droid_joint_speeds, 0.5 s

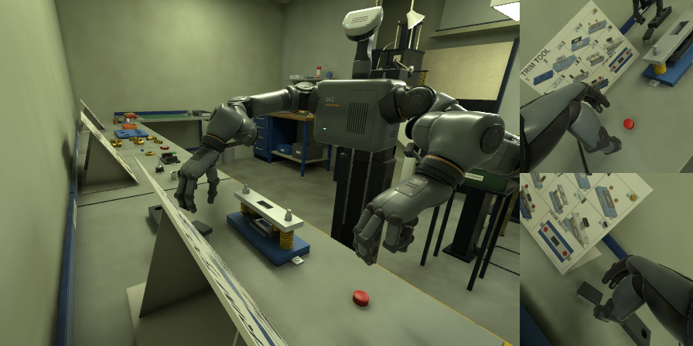R joints 71 40 -71 85 49 -62 59, 705 -46 962, 0 1 -100, 99 14 0, 44, tips 17 16 123, 26 77 125, 6 77 125, -13 40 67. L joints 16 64 -7 109 68 -70 2, 582 354 978, -1 0 -100, -91 41 1, 63, tips 17 -7 124, 27 -86 125, 6 -86 125, -13 -40 66. Torso joints 658. Base. Camera 998 480 1232, -65 -69 -31, -73 68 2

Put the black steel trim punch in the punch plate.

[-0.07, -0.18, -0.07, -0.24, -0.13, 0.15, 0.02, 0.55, 0.001, 0.003, 0.000, 0.000, -0.002, 0.000, 0.000, -0.002, 0.000, 0.000, 0.000, 0.000, 0.00, 0.00, 0.00, 0.00, 0.00, 0.00, 0.00, 0.35, 0.000, 0.000, 0.000, 0.000, 0.000, 0.000, 0.000, 0.000, 0.000, 0.000, 0.000, 0.000, 0.000, 0.000, 0.000, 0.000]
